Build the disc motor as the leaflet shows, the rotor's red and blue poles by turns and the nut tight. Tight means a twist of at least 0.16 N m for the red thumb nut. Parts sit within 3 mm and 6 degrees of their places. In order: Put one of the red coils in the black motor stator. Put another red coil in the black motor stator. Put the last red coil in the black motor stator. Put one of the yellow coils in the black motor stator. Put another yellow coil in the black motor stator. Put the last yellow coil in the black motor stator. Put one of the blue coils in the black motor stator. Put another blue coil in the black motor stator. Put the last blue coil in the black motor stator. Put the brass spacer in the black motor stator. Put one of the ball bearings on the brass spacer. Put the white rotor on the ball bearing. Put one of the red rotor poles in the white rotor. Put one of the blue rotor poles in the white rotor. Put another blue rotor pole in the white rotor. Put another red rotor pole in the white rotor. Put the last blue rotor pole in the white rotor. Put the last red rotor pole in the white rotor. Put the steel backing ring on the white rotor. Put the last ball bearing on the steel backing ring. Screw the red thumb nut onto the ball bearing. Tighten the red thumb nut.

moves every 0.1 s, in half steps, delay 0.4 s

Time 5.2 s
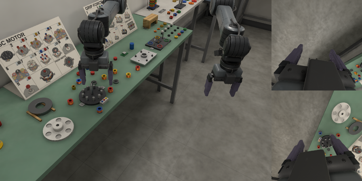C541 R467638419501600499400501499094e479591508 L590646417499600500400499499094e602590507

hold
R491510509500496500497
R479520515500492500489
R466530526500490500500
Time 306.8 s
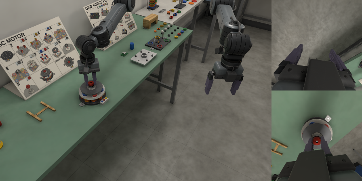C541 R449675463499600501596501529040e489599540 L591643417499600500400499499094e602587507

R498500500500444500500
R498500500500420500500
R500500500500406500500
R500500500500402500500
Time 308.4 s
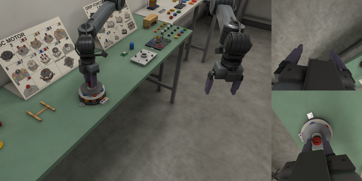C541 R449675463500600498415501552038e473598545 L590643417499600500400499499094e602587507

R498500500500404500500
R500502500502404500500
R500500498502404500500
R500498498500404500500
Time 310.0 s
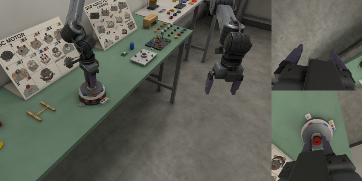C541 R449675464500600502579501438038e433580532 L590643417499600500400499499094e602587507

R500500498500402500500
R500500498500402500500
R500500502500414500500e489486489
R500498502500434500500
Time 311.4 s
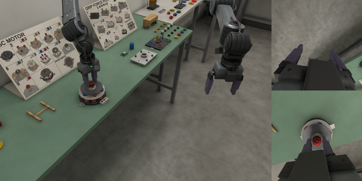C541 R449675464498600500569502572038e425570525 L590643417499600500400499499094e602587507

hold
hold
R502500500500502500500
R500500500500520498493
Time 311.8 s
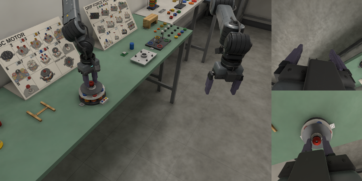C541 R449675463498600500569502572031e425570525 L590643417499600500400499499094e602587507

R500500500500544498504
R500500500500568500500
R500500500500588500500
R500500500500596500500e519524517
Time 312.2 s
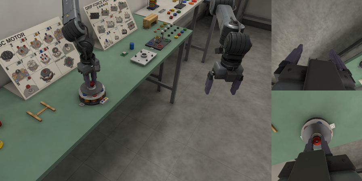C541 R449675463498600500574501568029e426571525 L590642417499600500400499499094e602587507

R500500500500598500500
R500500500500600500500
R500500500500600500500
R500500500500600498500e527528518
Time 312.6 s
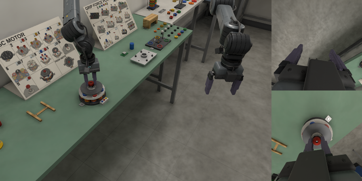C541 R449675463498600501599502512029e428574528 L591642417499600500400499499094e602587507

R500500500500598500500
R500502500500598502500
R500502500500600500500
R500500500500600498500
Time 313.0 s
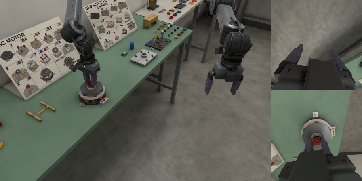C541 R449675464500600502580501440027e433580532 L590643417499600500400499499094e602587507

R502500500500600500500e541530517
R500502500500598500500
R500502500500600500500
R500502498500600500500e553526515
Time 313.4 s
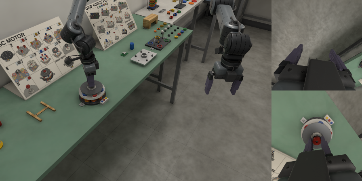C541 R449675464501600502517501402028e440585536 L591642417499600500400499499094e602587507

R502502498500596502500
R502502498500576502500
R500502500502556500500
R500502500500532500500
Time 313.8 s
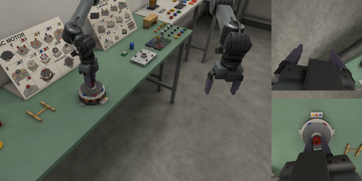C541 R449675464502600500445501417028e450591540 L590643417499600500400499499094e602587507

R500500498500510500500
hold
hold
R500500498500518500500
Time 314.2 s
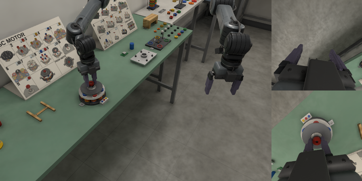C541 R450675463502600500415501447029e457594541 L591643417499600500400499499094e602587507

R500500498500540500500
R500500498500560500500
R500500500500576500500
R500500500500584500500
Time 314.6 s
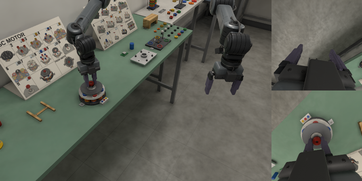C541 R450675463502600500412501452029e458595541 L590643417499600500400499499094e602587507

R500500502500586500500
R502500502500586500500
R502500500500584500500
R500500500500568500500
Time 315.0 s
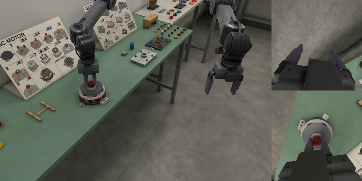C541 R450675463501600499400501504029e467597543 L591643417499600500400499499094e602587507

R500500500498546500500
R500500500498524500500
R500500500500510500500
hold
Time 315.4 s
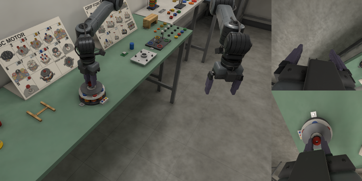C541 R449675463500600499420501561028e474598545 L591642417499600500400499499094e602587507

hold
hold
hold
hold
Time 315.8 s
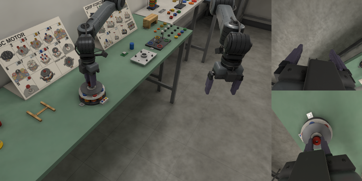C541 R450675463500600498427502568028e475599545 L591643417499600500400499499094e602587507

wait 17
R500500500500502500490
hold
hold
hold
hold
hold
R500500500500504500500
R500500500500508500500
R498500498500516500500
R500500498500522500500
R500500498500524500500
R500500500500522500500
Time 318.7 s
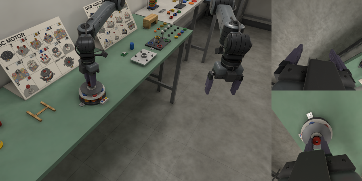C541 R450675463500600498428501569028e475599545 L590643417499600500400499499094e602587507

R502500500500518500500
R502500500500514500500
hold
hold
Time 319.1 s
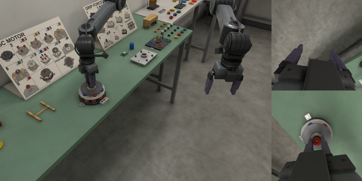C541 R449675463500600498438501578029e477599545 L590643417499600500400499499094e602587507

R500500500500504500500
hold
hold
hold
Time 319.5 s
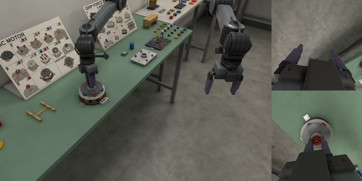C541 R449675463500600498442501582029e477599545 L590643417499600500400499499094e602587507

hold
hold
hold
R500500500500502500515
R500500500500502500513
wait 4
R500498498
R500494498
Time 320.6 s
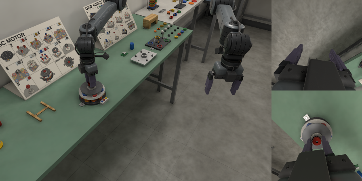C541 R449675463499600498443501582042e477599545 L590643417499600500400499499094e602587507

R500488498500500500504
R500482500
R500474500500500500516
R502466500
R508458502500500500530
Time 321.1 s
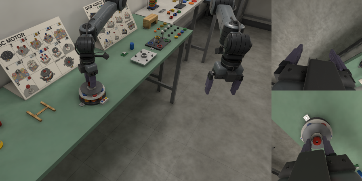C541 R449674463500600498443501582042e478599545 L590643417499600500400499499094e602587507

R514452505
R519450509500500500522
R523448513
R525450518502500500508
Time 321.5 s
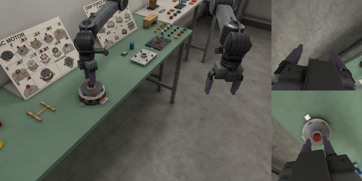C541 R450667463500600498443501582057e481599546 L590643417499600500400499499094e602587507

R525456522
R521464521
R515472515
R511480509
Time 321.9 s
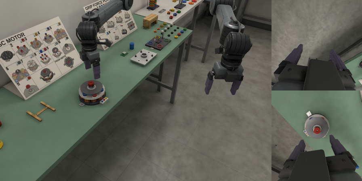C541 R454656465499600498443501582093e488599549 L591643417499600500400499499094e602587507

R508486507
R506494506
R502498502
hold
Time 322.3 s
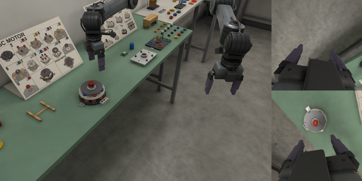C541 R458648469499600498443501582094e493599551 L591643417499600500400499499094e602587507

hold
hold
hold
hold
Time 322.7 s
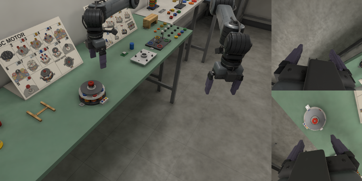C541 R460647470499600499443501582094e494599552 L590643417499600500400499499094e602587507

hold
hold
hold
hold
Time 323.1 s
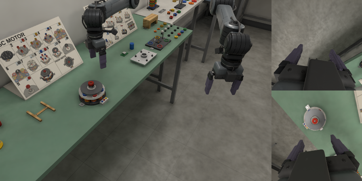C541 R460647470499600499443501582094e494599552 L590643417499600500400499499094e602587507

hold
hold
hold
hold
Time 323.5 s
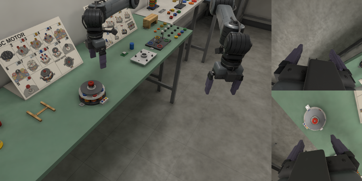C541 R460647470500600499443501582094e494599552 L590643417499600500400499499094e602587507

done
